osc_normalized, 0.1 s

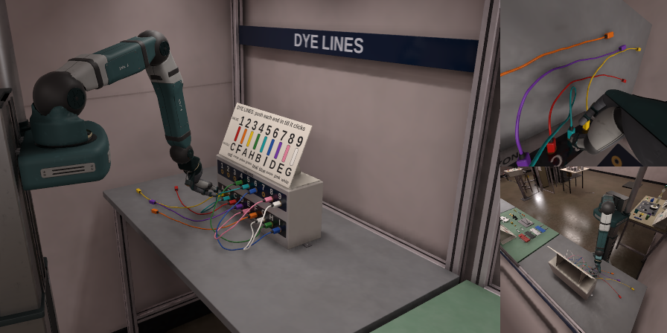R 522 340 86, 81 -10 -57, -29 79 -54, 10, tips 16 29 124, 15 65 125, 7 43 69. Base. Camera 90 -1151 737, 33 88 -34, 93 -36 -1

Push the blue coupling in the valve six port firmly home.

[-0.006, -0.028, 0.053, 0.091, 0.069, -0.155, 0.68, 0.000, 0.000, 0.000, 0.000, 0.000, 0.000, 0.000, 0.000, 0.000, 0.000, 0.000, 0.000]
